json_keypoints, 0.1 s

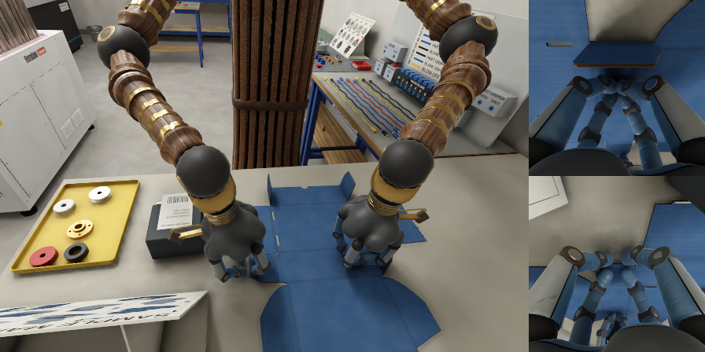R 763 -159 22, 0 25 -97, -71 68 18, 23, tips 0 -20 178, 22 0 178, 0 22 179, -22 0 179. L 763 91 20, 0 -5 -100, 70 71 -3, 0, tips 0 11 177, 11 0 177, 0 -9 177, -11 1 178. Base. Camera 1075 -183 549, -76 12 -64, 11 99 6
{"right": {"points": [762.2, -189.2, 137.6, 777.9, -173.2, 17.7, 747.2, -144.1, 25.3], "thumb": [0.0, -20.1, 178.0], "index": [21.6, 0.1, 178.3], "middle": [-0.1, 22.4, 179.1], "ring": [-22.4, -0.2, 179.0]}, "left": {"points": [762.5, 97.1, 139.4, 769.9, 98.4, 19.2, 755.7, 84.0, 19.9], "thumb": [0.0, 10.5, 176.7], "index": [11.2, 0.5, 177.0], "middle": [0.0, -9.3, 177.5], "ring": [-11.4, 0.7, 177.5]}, "base": [0.0, 0.0, 0.000]}

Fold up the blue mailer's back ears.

{"right": {"points": [762.9, -188.2, 133.5, 779.8, -173.9, 13.1, 745.4, -141.2, 21.8], "thumb": [0.0, -25.2, 180.1], "index": [22.6, -0.1, 178.9], "middle": [0.0, 22.8, 179.2], "ring": [-22.5, -0.2, 179.1]}, "left": {"points": [762.4, 98.0, 128.0, 770.0, 99.0, 7.8, 755.9, 84.8, 8.4], "thumb": [0.0, -11.0, 163.8], "index": [-20.2, 0.3, 155.4], "middle": [0.0, 23.1, 154.9], "ring": [21.0, 0.7, 154.9]}, "base": [0.1, -0.1, 0.000]}
